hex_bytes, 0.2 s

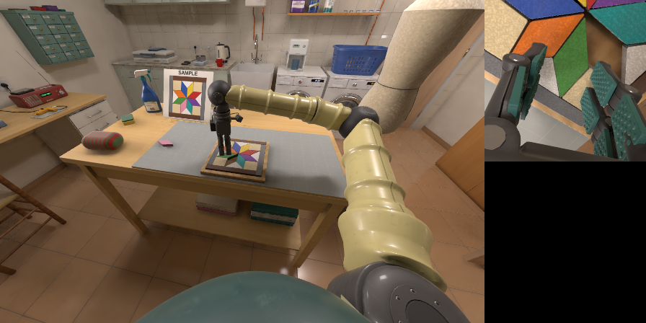R -78 424 576, -1 100 0, 17 0 -99, 48. Base. Head -22 41. Camera 1362, 0 66 75, 100 0 0

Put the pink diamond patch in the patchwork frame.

66B72179C8028038B3934800800800800800
